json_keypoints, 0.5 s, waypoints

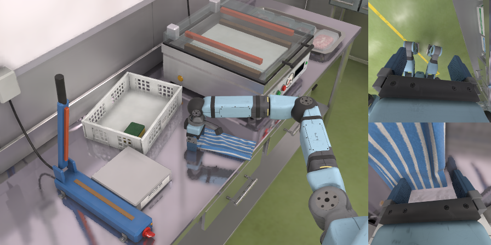R 367 -815 864, 0 0 -100, 47 88 0, 94. L 575 -14 1031, 0 0 -100, 0 -100 0, 94. Camera 609 420 2071, -11 -74 -66, -99 15 1
{"right": {"points": [367.5, -815.4, 984.5, 340.7, -865.5, 864.4, 394.1, -764.8, 864.5]}, "left": {"points": [575.2, -13.7, 1150.7, 575.2, -70.7, 1030.7, 575.2, 43.3, 1030.7]}}

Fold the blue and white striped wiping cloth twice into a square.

{"right": {"points": [366.7, -816.1, 996.5, 342.5, -860.5, 876.1, 391.5, -769.9, 876.9]}, "left": {"points": [575.3, -14.0, 1150.7, 575.3, -71.0, 1030.6, 575.3, 43.0, 1030.7]}}
